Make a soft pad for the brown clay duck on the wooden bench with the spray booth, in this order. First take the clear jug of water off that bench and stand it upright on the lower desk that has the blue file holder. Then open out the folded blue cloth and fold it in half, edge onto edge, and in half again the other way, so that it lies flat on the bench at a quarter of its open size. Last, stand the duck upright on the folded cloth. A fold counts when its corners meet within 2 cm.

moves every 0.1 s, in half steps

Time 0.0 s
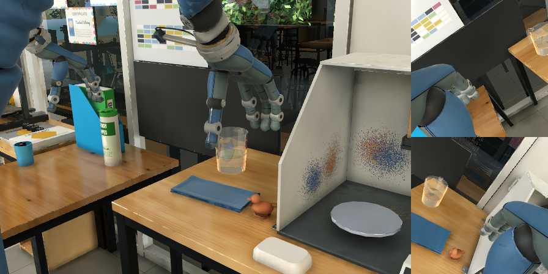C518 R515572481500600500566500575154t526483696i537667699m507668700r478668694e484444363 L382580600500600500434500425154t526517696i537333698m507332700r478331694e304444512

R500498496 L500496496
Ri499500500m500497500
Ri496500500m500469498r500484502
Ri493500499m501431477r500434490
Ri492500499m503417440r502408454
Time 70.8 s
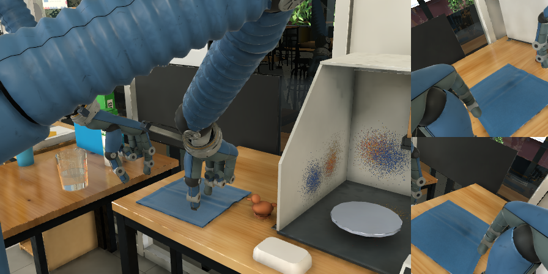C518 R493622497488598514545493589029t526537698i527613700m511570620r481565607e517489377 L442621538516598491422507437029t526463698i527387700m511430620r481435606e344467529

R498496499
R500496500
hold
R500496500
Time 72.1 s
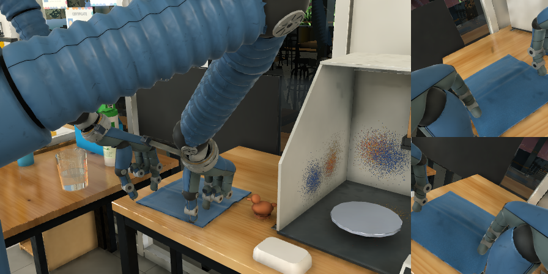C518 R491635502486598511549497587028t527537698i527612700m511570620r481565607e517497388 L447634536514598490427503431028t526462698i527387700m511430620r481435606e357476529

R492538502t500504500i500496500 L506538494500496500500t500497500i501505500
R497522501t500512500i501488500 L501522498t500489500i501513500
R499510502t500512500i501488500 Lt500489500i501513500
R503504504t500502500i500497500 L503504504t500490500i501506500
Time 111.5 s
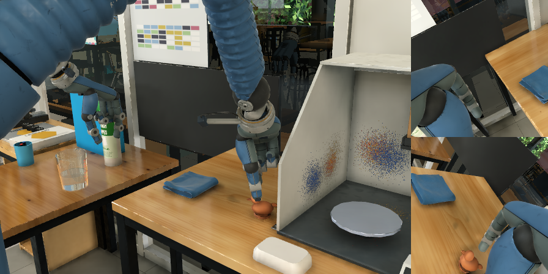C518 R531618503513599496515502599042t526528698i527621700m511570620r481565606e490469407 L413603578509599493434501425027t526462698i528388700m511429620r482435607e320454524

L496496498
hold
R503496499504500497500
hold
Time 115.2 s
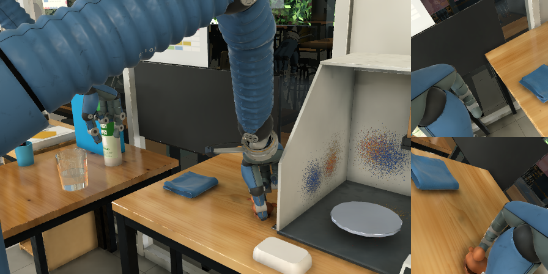C518 R535637509516599497515500599031t527536698i527615700m511570620r481565606e505490405 L413603577508599493434500425027t526462698i528388700m511429620r482435607e322453523

Rt500506500i500494500
Rt500505500i501494500
Rt500505500i501494500
Rt500505500i501494500
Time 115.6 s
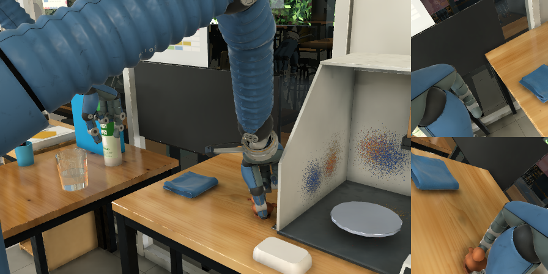C518 R535637509516599497515500599020t527543698i528608700m511570620r481565606e505490405 L413603577508599493434500425027t526462698i528388700m511429620r482435607e322453523

Rt500505500i499500500
Rt500502499i500497499
Rt500506498i501492498m500500496r500500497
Rt501510497i502487497m500499495r500500495
R498496495t501512497i502487497m500499495r500500495
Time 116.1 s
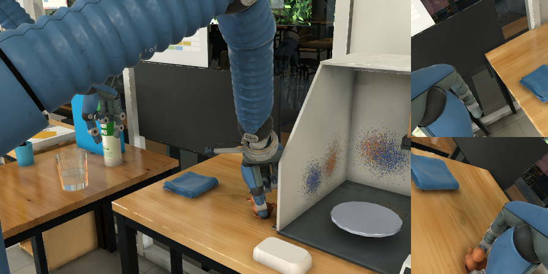C518 R535637509516599497515500599018t527544698i528606700m511570617r482565603e505490405 L413603577508599493434500425027t526462698i528388700m511429620r482435607e322453523

R498488495t501512497i501488497m500500495r500500495
R498476495m500500495r500501495
R498460495m500500495r500501496
R498446495m500500495r500501496
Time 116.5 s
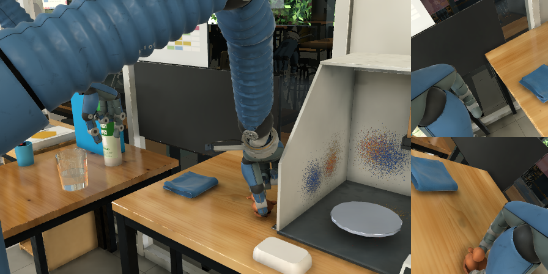C518 R535635509516599498515500599017t527545697i528606700m511570610r481566597e504488405 L413603577508599493434500425027t526462698i528388700m511429620r482435607e322453523

R498436495m500500495r500501496
R498434495m500500495r500501496
R498442495m500501496r500501497
R497454494m500501497r500502497
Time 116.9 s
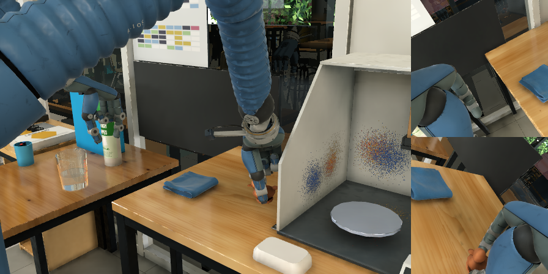C518 R535625509516599498514499599016t527546697i528605699m511570604r481567592e497478407 L413603577508599493434500425027t526462698i528388700m511429620r482435607e322453523

R498470495m500502498
hold
R498494495
hold
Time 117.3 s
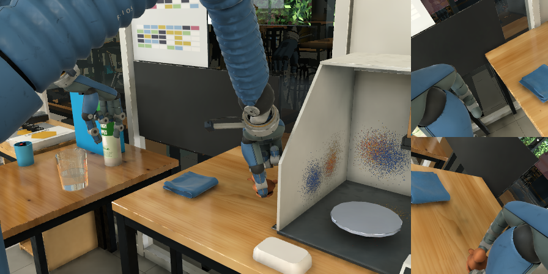C518 R535621509515599498514500599017t527546697i528605699m511572602r481569590e492474410 L413603577508599493434500425027t526462698i528388700m511429620r482435607e322453523

hold
hold
R490498501
R480496512500498500500
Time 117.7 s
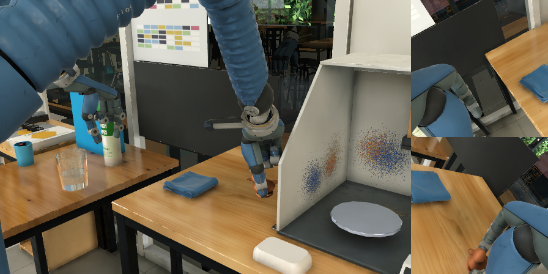C518 R535621509516599497515500599017t527546697i528605699m511572602r481569590e491474411 L413603577508599493434500425027t526462698i528388700m511429620r482435607e322453523

R462494527500496500500
R447490544500492500500
R428488561500490500500e433508573
R415486572501490498500e422510580
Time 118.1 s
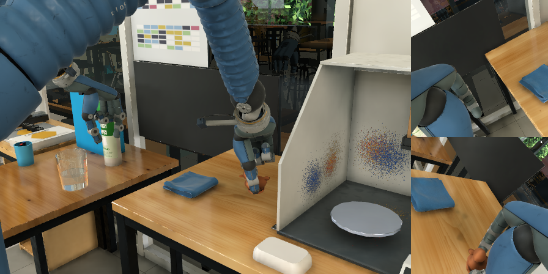C518 R528621516515599498511500599017t527546697i528605699m511572602r481569590e485474417 L413603577508599493434500425027t526462698i528388700m511429620r482435607e322453523

R405486578501488498500e413512585
R403486582501488498500e405516587
R403488582501488498500e403522586
R403492582500488500500e405530583 Le510512510
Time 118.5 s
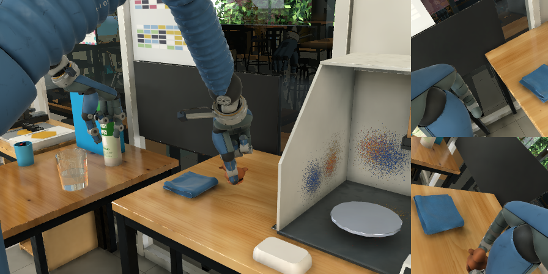C518 R514619528516599499505501600017t527546697i528605699m511572602r481569590e472474428 L413603578508599493434500425027t526462698i528388700m511429620r482435607e322453522

R403498582502488501500e410536578
R403504582502488501500e413544576
R403508582503488499500e421550571
R403512582503488499500e434554562
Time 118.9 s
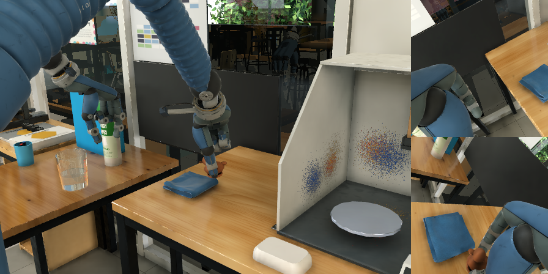C518 R499620542515599499499501600017t527546697i528605699m511572602r481569590e458477438 L413603577508599493434500425027t526462698i528388700m511429620r482435607e321454523

R408516577503488499500e447558555
R414518574503488499500e463562548
R428526561503490499500e474564543
R443534546503492499500e493562533
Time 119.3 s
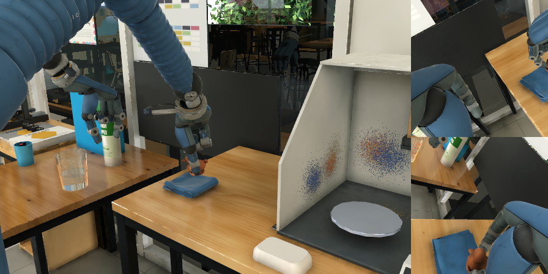C518 R485623554516599500492502600017t527546697i528605699m511572602r481569590e449484445 L413603577508599493434500425027t526462698i528388700m511429620r482435607e321454523

R463538530e513560526
R481542515e527556517
R493538505e530550512
R499532497e529544509
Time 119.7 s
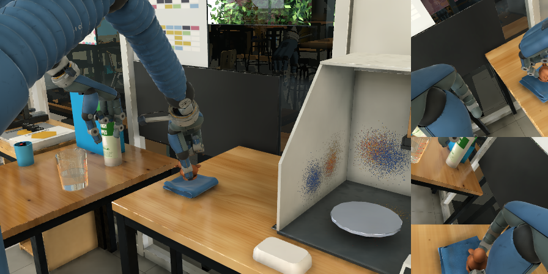C518 R480630558516599500490502600017t527546697i528605699m511572602r481569590e450490448 L413603577508599493434500425027t526462698i528388700m511429620r482435607e321453523

R502522496e521536507
R502512496e513532509
Re504526509
R502500496502500501500
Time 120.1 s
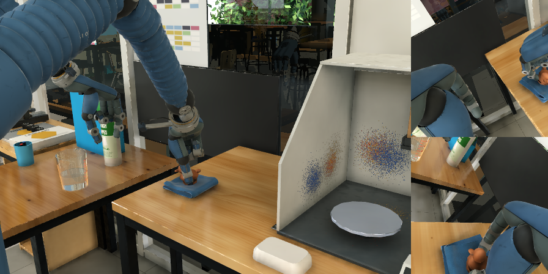C518 R480633558516599501490501600017t527546697i528605699m511572602r481569590e453492448 L413603577508599493434500425027t526462698i528388700m511429620r482435607e321453523

hold
hold
hold
hold
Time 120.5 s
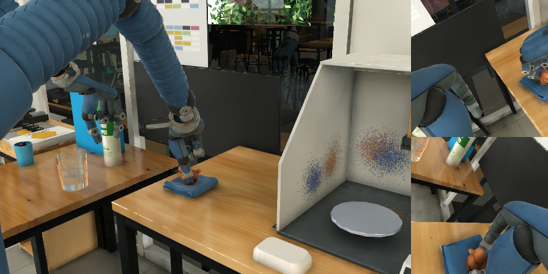C518 R480633558516599501490500600017t527546697i528605699m511572602r481569590e454493447 L413603577508599493434500425027t526462698i528388700m511429620r482435607e321454523

hold
R501496494
hold
R503494495
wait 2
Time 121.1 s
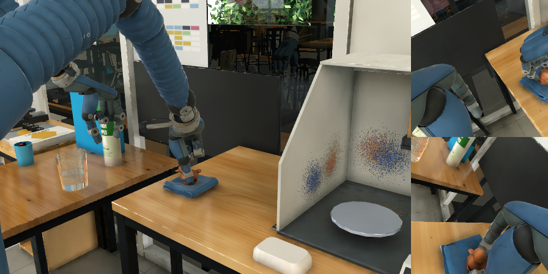C518 R481633558516599501490500600017t527546697i528605699m511572602r481569590e455492447 L413603577508599493434500425027t526462698i528388700m511429620r482435607e321454523

R500496496
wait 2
Rt500505499i501494499
Rt501500500i500499500
Rt500498500i500501500
Rt500497500i500503500
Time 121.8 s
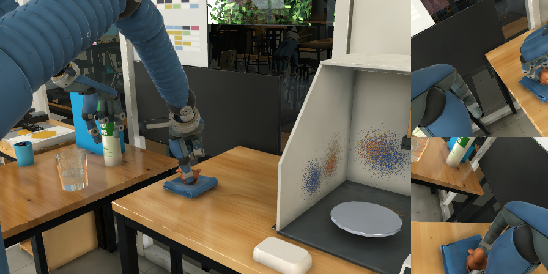C518 R481633558516599501490500600020t527544697i528606700m511572602r481569590e454492447 L413603577508599493434500425027t526462698i528388700m511429620r482435607e321454523

Rt500497500i500504500
Rt500492500i499508500m500499504r500498504
R501498494t500489500i499510500m500498510r500497509
Rt500491500i499508500m500497512r500496510
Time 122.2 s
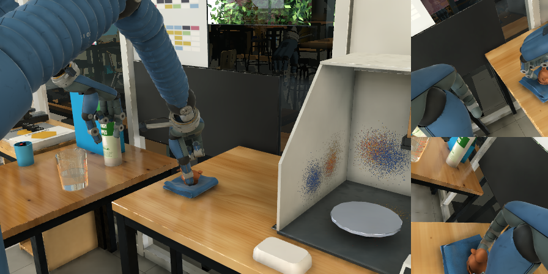C518 R481633558516599501490500600032t527535697i527615700m511571607r481566595e454492447 L413603577508599493434500425027t526462698i528388700m511429620r482435607e321454523

Rm500500510r500499509
Rt500497501m500501507r500500507
Rm500500504r500500505
Rm499500503
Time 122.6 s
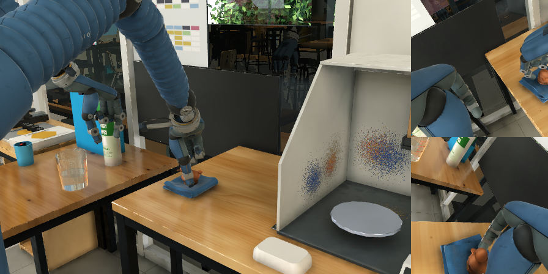C518 R481633558516599501490500600039t527530698i527619700m511570618r482565605e455492447 L413603577508599493434500425027t526462698i528388700m511430620r482435607e321454523

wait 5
R500496496
R500488496
R500476496
R500458496
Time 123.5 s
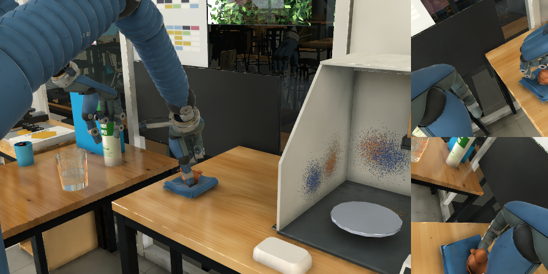C518 R481632558516599501490500600040t527529698i527620700m510570619r482564606e454492447 L413603577508599493434500425027t526462698i528388700m511429620r482435607e321454523

R500438496
R502424492
R503418486
R506418472
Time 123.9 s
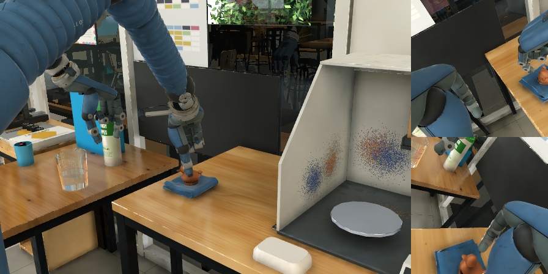C518 R481622558516599502490500600040t527529698i527620700m510570619r482564606e450485445 L413603577508599493434500425027t526462698i528388700m511429620r482435607e322453523

R511422451
R514428424
R520432401
R522434389e543424430
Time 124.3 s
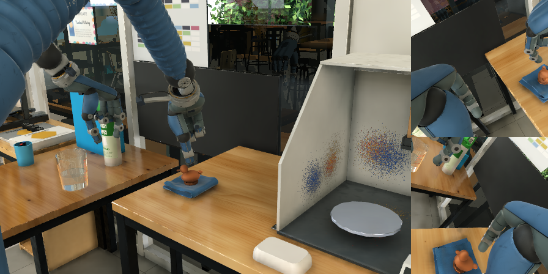C518 R482611549517599502490499600039t527529698i527620700m510570619r482564606e452472437 L413603577508599492434500425027t526462698i528388700m511429620r482435607e322453523

R522438384
R520446397
R515460417
R508474443
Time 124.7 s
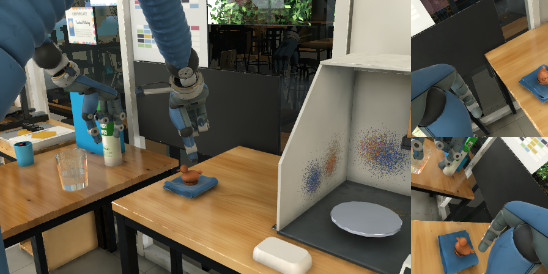C518 R485602534517599503490498600039t527529698i527620700m510570619r482564606e461460423 L413603577508599493434500425027t526462698i528388700m511429620r482435607e321454523

R507488467
hold
hold
hold
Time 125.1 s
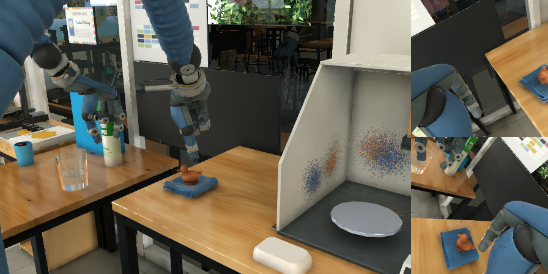C518 R486601530516599502490500600039t527529698i527620700m510570619r482564606e461458421 L413603578508599493434500425027t526462698i528388700m511429620r482435607e321454523

L500496496
hold
hold
hold
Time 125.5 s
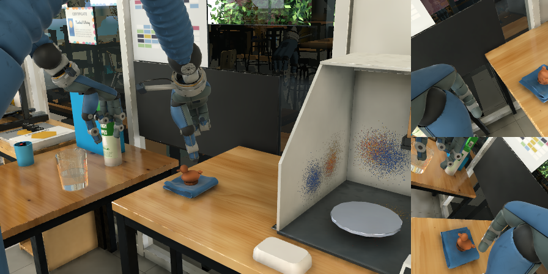C518 R486601530516599501490500600039t527529698i527620700m510570619r482564606e460458421 L413603577508599493434500425027t526462698i528388700m511429620r482435607e321454523

hold
hold
hold
hold
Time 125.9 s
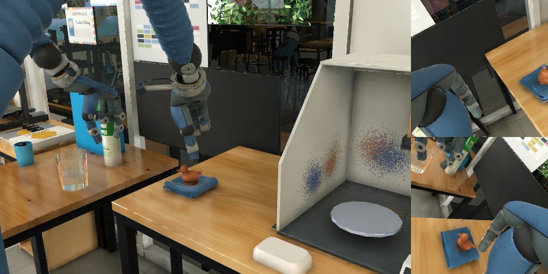C518 R486601530516599501490500600039t527529698i527620700m510570619r482564606e460458421 L413603577508599493434500425027t526462698i528388700m511429620r482435607e321454523

hold
hold
hold
hold
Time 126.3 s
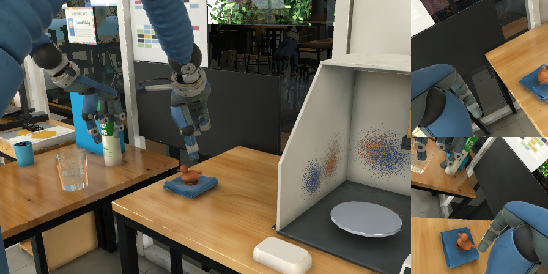C518 R486601530516599501490500600039t527529698i527620700m510570619r482564606e460458421 L413603577508599493434500425027t526462698i528388700m511430620r482435607e321454523

done
